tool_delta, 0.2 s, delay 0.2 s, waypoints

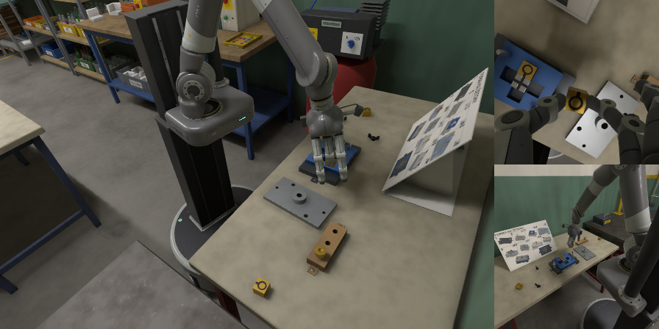R 195 597 684, 20 98 -7, -16 -4 -99, 27, tips 0 -27 175, 30 95 176, 0 23 178, -30 94 176. Base. Camera 725, -7 66 75, 99 10 0

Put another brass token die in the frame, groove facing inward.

R488409505496499518486t500518493i500500500m500472488r500500500 B500500500
